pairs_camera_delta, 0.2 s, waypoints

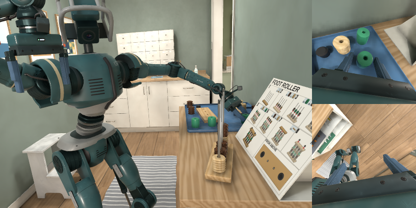R -287 -53 539, 7 97 25, -58 24 -78, 110. L 471 70 1100, 59 75 -31, -67 22 -71, 60. Base. Camera 408, -7 -97 -25

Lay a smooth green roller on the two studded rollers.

R: position x=+0 y=+0 z=+0 | L: position x=+0 y=+2 z=+0 | base forward=+0 left=+0 turn_left=+0.0
